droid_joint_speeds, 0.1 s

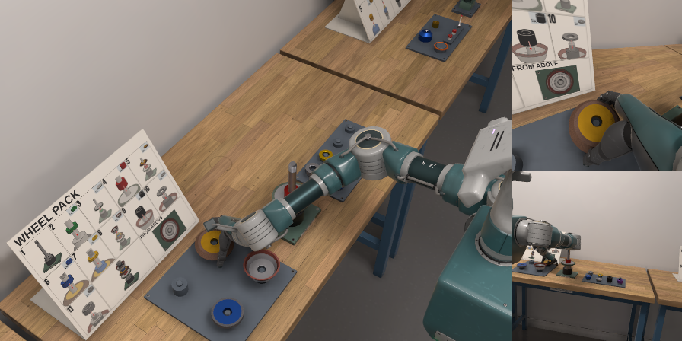R joints 76 13 -98 81 -143 78 -46, 643 57 21, 25 32 -91, 70 -72 -6, 96, tips 9 6 127, 30 114 117, 4 126 120, -15 127 113, -28 36 54. Torso joints 747. Base. Camera 33 709 1244, 41 -55 -73, -81 -58 -2

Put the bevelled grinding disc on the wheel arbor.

[-0.01, -0.02, 0.00, 0.03, -0.01, 0.04, 0.04, 0.13, 0.000, 0.000, 0.000, 0.000, 0.000, 0.000, 0.000, 0.000, 0.000, 0.000, 0.000, 0.000, 0.000, 0.000, 0.000, 0.000, 0.000, 0.000, 0.00]
